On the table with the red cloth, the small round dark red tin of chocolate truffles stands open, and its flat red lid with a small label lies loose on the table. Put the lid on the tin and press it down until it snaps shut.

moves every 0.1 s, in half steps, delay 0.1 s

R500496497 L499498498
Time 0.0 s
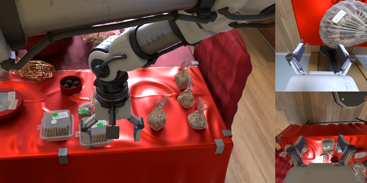C539 R491635369500600500401500489096e537527334 L310627414500600500599500511096e314502379

R504498502502500499500
R510498512506498498500
R520498530512494493500 L497498497
R532498551518490490500 L497494497
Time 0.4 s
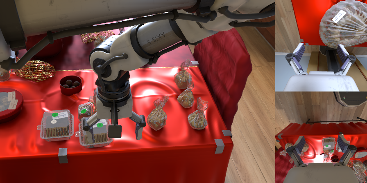C539 R492636372501600503401501488096e536527335 L310627414500600500599500511096e314502379

R545494575522482486500 L497494497
R553490597528476484500 L499494498
R549486611531470481500 L499492498
R542480619531462481500 L497490497
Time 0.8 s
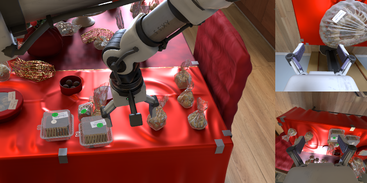C539 R502635390510597521404515475096e533521342 L310626414500600500599500511096e314501378

R528474617527456482500 L497490497
R516472615526452484500 L497488497
R501474607521450485500 L499486496
R490476597516446484500 L499486496
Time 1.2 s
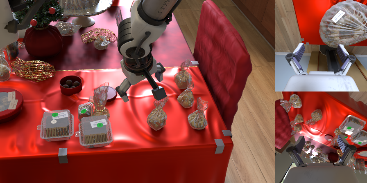C539 R508631415511590541419532450096e523514357 L310624414500600500599500511096e314499378

R481480589510444484500 L497488497
R473484583504442483500 L499488498
R465488574499442483500 L499486498
R461494562496444483500 L499486498
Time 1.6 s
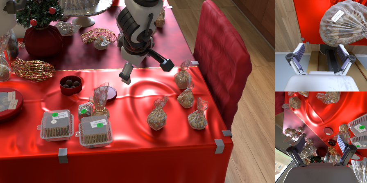C539 R503628434502588548450543425096e511511370 L310621414500600500599500511096e314497377

R465498545494454484500 L497488497
R477498525495470488500 L497492497
R486496512496482493500
R488496507498486494500 L499496496
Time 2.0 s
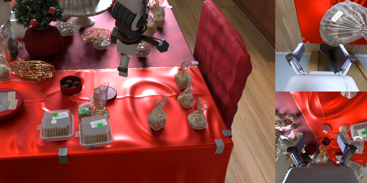C539 R497629443498590544478543412096e499511380 L310619414500600500599500511096e314495376

R488496510498486494500 L499494496
R486498509496486493500
R489498509496486493500 L499496498
R486498509494484490500 L499496498
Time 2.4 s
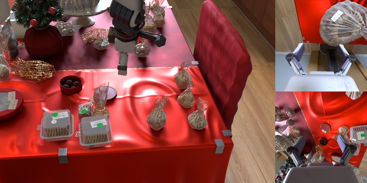C539 R495630446497591542490541409096e495512383 L310619414500600500599500511096e314495376

R474504519487470482500 L497492497
R463514528482458473500 L497490497
R457520533482452466500 L497490497
R457524533480452464500 L497490497
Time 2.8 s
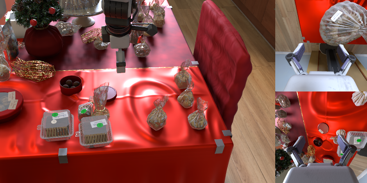C539 R490633451502595532518531407096e485514389 L310617414500600500599500511096e314494375

R459526532482456463500 L499490498
R461524528483460464500 L500490497
R464522522487466469500 L500492497
R470516517492476475500 L497494497
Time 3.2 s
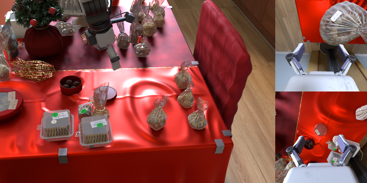C539 R482639459518596522552509415096e468523396 L310615414500600500599500511096e315492374

R478510511496484483500 L497494497
R487506506498490488500
R493502501
hold
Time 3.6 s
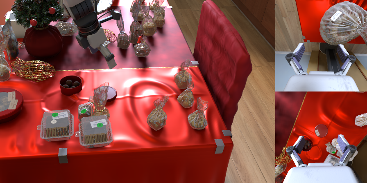C539 R477642461527594521562500421096e459529398 L310615414500600500599500511096e315491374

hold
hold
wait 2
R499496493 L499498496
hold
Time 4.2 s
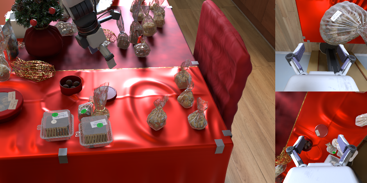C539 R477641461527594521562500421096e459530398 L310615414500600500599500511096e315491374

hold
R499496496
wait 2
R499504496e498514501 L500504497e500514503
R499518496e498530501 L500520497e500528503
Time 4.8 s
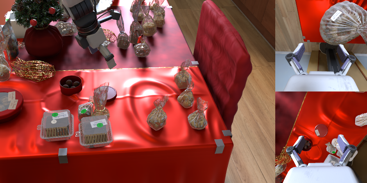C539 R477641461527594521562500421096e459529398 L310615413500600500599500511096e314491374

R499534496e498546501 L497536497e498544504
R500546497e498556501 L499548498e497554505
R500550497e498560501 L499550498e500556506
R500544497e498556501 L499546498e501552504
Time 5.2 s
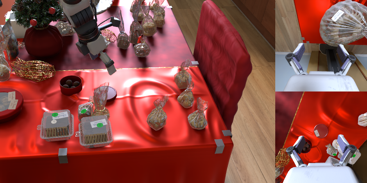C539 R477648461527594521562500421096e459536398 L310622413500600500599500511096e314498374

R499532496e498544501 L500534497e500544500
R499516496 L499518496e500528500
hold
R499496496
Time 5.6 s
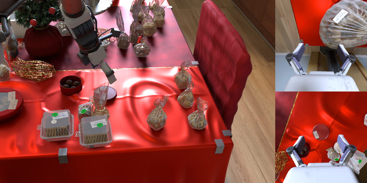C539 R478656461527594521562500421096e459544398 L310630413500600500599500511096e314506374

hold
hold
R500516500500496500500
R503536500500492500500
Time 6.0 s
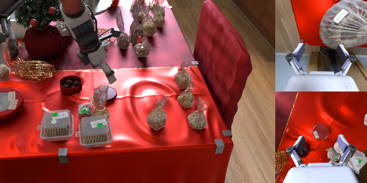C539 R477656461527594521562500421096e459544398 L310630413500600500599500511096e314506374

R503556500500488500500
R501564502502486499500
R500560500502488499500
R500550497500492500500
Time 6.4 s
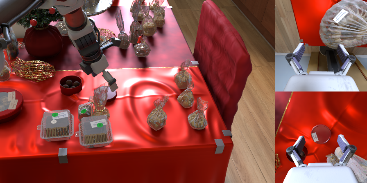C539 R478667462525594523568500426096e459555398 L310630413500600500599500511096e314506374

R499534496
R499522496503498500500
R499512496
hold
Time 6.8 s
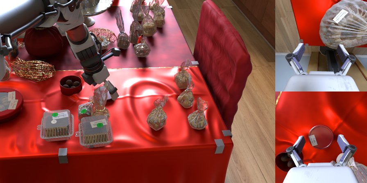C539 R478676462524594524570500429096e458564397 L310630413500600500599500511096e314506374

hold
hold
R497498497500500500460
R499498496500500500460
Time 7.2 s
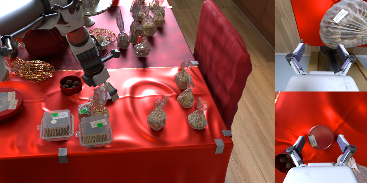C539 R478677462524594524570500429096e458565397 L310630413500600500599500511096e314506374

R499498496500500500460
R500496497500500500460
R500496497500500500490
R499496496500500500490
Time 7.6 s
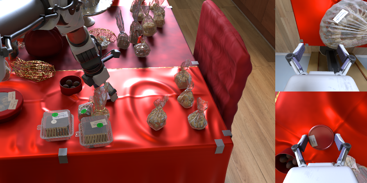C539 R478677462524594524570500429082e458565397 L310630413500600500599500511096e314506374

R499484496500500500490
R497462497
R489438493500496500500
R471418488500490500500
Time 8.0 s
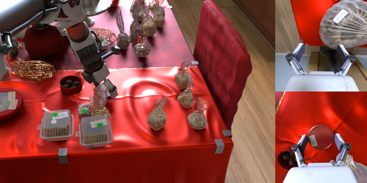C539 R478672462524594524571500429082e458562398 L310630413500600500599500511096e314506374

R445426478499484498500
R416456471499482498500
R399482467499482498500
R395498465498482501500
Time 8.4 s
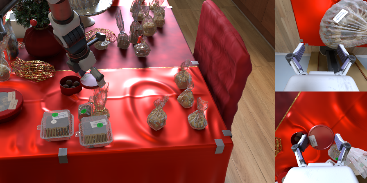C539 R465660458522594527579500438082e454544399 L310629413500600500599500511096e314506374

R409502469498484501500
R434502474498488501500
R460500481
R483500489
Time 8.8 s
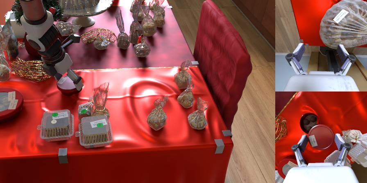C539 R448660454519594528584500446082e442541399 L310630413500600500599500511096e314506374

R496500493
L502498499
hold
hold
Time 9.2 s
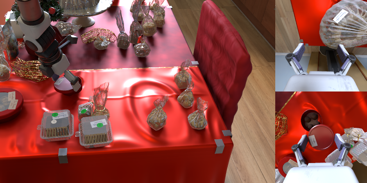C539 R447661453518594528584500446082e440540398 L310630413500600500599500511096e314506374

hold
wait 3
R499496517509498495500
R495494541516498491500
R494502558521498488500
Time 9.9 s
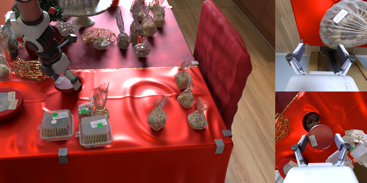C539 R447660456520593532585500447082e440541398 L310630413500600500599500511096e314506374

R495514559521498488500
R497522539516498491500
R497524515509498495500
R498520501
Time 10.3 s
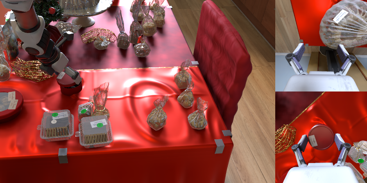C539 R446664466526587542585500448082e437550399 L310630413500600500599500511096e315506374

R502516496
R502510499
R503506500
R505502503
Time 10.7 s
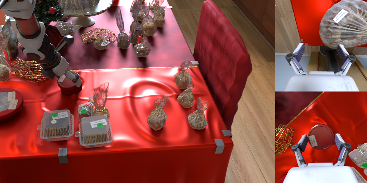C539 R446668467526586543586500448082e437555398 L310630413500600500599500511096e315506374

R505500503497500503500
R507500502495500504500
R506498500495500504500
R506500500495500504500
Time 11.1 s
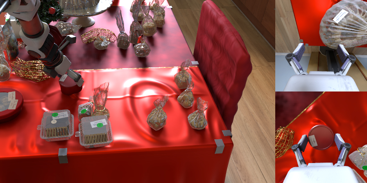C539 R447668469525588541586500448082e438557398 L310630413500600500599500511096e315506374

R504500502493500504500
R503500500491500505500
R502498499492500506500
R502500499492500506500
